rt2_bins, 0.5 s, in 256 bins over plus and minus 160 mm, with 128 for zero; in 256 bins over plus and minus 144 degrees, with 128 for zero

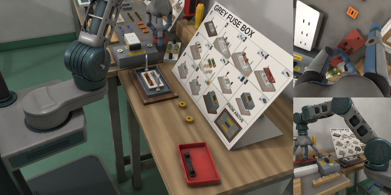R 625 220 51, 0 0 -100, 88 -47 0, 0, tips 0 -8 157, 106 0 152, 0 10 157, -106 0 152. Base. Camera 29 -737 633, 37 66 -65, 87 -49 0

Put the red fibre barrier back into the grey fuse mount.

0 126 126 138 128 128 128 255 128 128 128 131 128 126 128 128 128 125 128 126 128 128 128
